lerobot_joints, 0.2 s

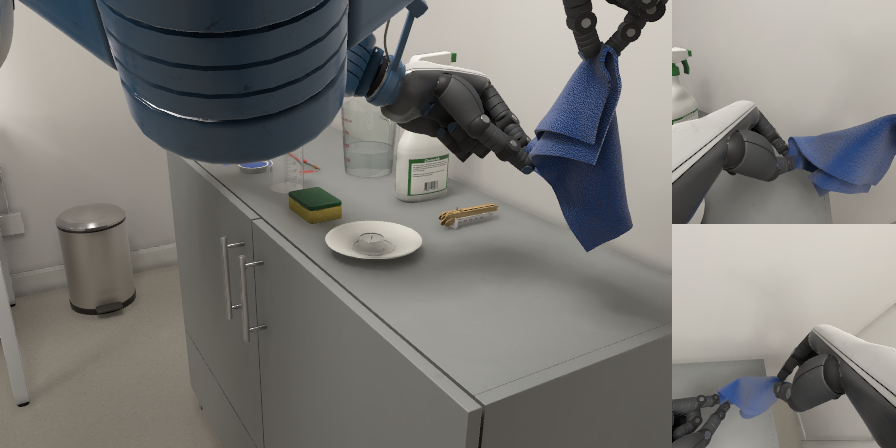R joints 37 63 -21 115 46 -92 66, 714 -483 336, 10 16 -98, 82 -57 -1, 0, tips 21 55 175, 24 78 176, 9 64 89, -14 61 80, -31 59 72. L joints 56 -5 -85 85 -4 -76 141, 728 -372 182, 41 -67 -61, -86 -50 -3, 0, tips 22 -55 178, 24 -76 179, 9 -64 89, -14 -60 79, -31 -60 72. Torso joints 481. Camera 133 -970 412, 44 82 -37, 88 -47 0
{"right_j1.pos": 36.8, "right_j2.pos": 62.8, "right_j3.pos": -20.7, "right_j4.pos": 115.3, "right_j5.pos": 46.3, "right_j6.pos": -92.1, "right_j7.pos": 66.2, "right_grip.pos": 0, "right_thumb_x.pos": 20.9, "right_thumb_y.pos": 54.9, "right_thumb_z.pos": 174.9, "right_index_x.pos": 23.7, "right_index_y.pos": 78.3, "right_index_z.pos": 176.2, "right_middle_x.pos": 9.3, "right_middle_y.pos": 64.3, "right_middle_z.pos": 89.3, "right_ring_x.pos": -14.1, "right_ring_y.pos": 61.4, "right_ring_z.pos": 79.5, "right_little_x.pos": -31.3, "right_little_y.pos": 59.3, "right_little_z.pos": 72.1, "left_j1.pos": 56.5, "left_j2.pos": -5.2, "left_j3.pos": -85.3, "left_j4.pos": 84.7, "left_j5.pos": -4.3, "left_j6.pos": -75.7, "left_j7.pos": 141.4, "left_grip.pos": 0, "left_thumb_x.pos": 22.0, "left_thumb_y.pos": -55.2, "left_thumb_z.pos": 177.9, "left_index_x.pos": 23.9, "left_index_y.pos": -75.9, "left_index_z.pos": 179.2, "left_middle_x.pos": 9.0, "left_middle_y.pos": -63.8, "left_middle_z.pos": 88.7, "left_ring_x.pos": -14.1, "left_ring_y.pos": -60.5, "left_ring_z.pos": 79.4, "left_little_x.pos": -31.1, "left_little_y.pos": -59.6, "left_little_z.pos": 72.0, "t1.pos": 481.2}

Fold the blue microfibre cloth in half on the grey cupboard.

{"right_j1.pos": 32.1, "right_j2.pos": 65.4, "right_j3.pos": -17.5, "right_j4.pos": 114.8, "right_j5.pos": 50.0, "right_j6.pos": -84.7, "right_j7.pos": 62.8, "right_grip.pos": 0, "right_thumb_x.pos": 22.8, "right_thumb_y.pos": 63.4, "right_thumb_z.pos": 172.2, "right_index_x.pos": 24.7, "right_index_y.pos": 71.1, "right_index_z.pos": 174.2, "right_middle_x.pos": 9.2, "right_middle_y.pos": 64.4, "right_middle_z.pos": 89.3, "right_ring_x.pos": -14.2, "right_ring_y.pos": 61.7, "right_ring_z.pos": 79.2, "right_little_x.pos": -30.8, "right_little_y.pos": 59.3, "right_little_z.pos": 72.0, "left_j1.pos": 61.9, "left_j2.pos": -2.7, "left_j3.pos": -86.0, "left_j4.pos": 88.0, "left_j5.pos": 6.6, "left_j6.pos": -75.6, "left_j7.pos": 134.8, "left_grip.pos": 0, "left_thumb_x.pos": 22.3, "left_thumb_y.pos": -74.2, "left_thumb_z.pos": 171.7, "left_index_x.pos": 26.1, "left_index_y.pos": -58.3, "left_index_z.pos": 173.4, "left_middle_x.pos": 9.0, "left_middle_y.pos": -63.6, "left_middle_z.pos": 89.1, "left_ring_x.pos": -14.2, "left_ring_y.pos": -60.1, "left_ring_z.pos": 79.7, "left_little_x.pos": -30.4, "left_little_y.pos": -59.2, "left_little_z.pos": 72.4, "t1.pos": 482.3}
